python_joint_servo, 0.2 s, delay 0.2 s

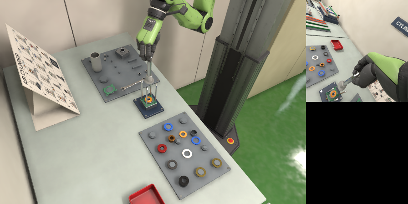R joints 10 -9 127 -100 -17, 476 -99 296, 3 -1 -100, 96 26 2, 7, tips 15 35 124, 24 58 125, 7 56 125, -10 43 55. Torso joints 945. Base. Camera 974 397 881, -47 -44 -77, -71 70 3
arm.servo_j([0.177, -0.165, 2.211, -1.740, -0.297])
arm.gripper.move(0.007)
arm.move_thumb(0.015, 0.035, 0.124)
arm.move_index(0.024, 0.058, 0.125)
arm.move_middle(0.007, 0.056, 0.125)
arm.move_ring(-0.010, 0.043, 0.055)
torso.move(0.945)
base.move(0.000, 0.000, 0.000)

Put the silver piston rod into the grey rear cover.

arm.servo_j([0.160, -0.148, 2.242, -1.760, -0.278])
arm.gripper.move(0.000)
arm.move_thumb(0.015, 0.048, 0.120)
arm.move_index(0.023, 0.052, 0.123)
arm.move_middle(0.006, 0.049, 0.122)
base.move(0.000, 0.000, 0.001)
